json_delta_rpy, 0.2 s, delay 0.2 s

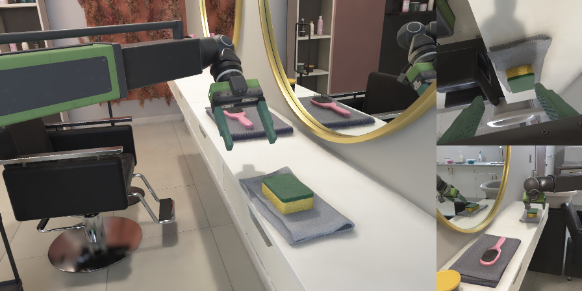R 636 212 103, 5 -76 -64, 100 7 0, 85. Camera 429 -452 358, 19 91 -36, 97 -22 -5

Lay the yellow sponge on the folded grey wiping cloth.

{"done": true}
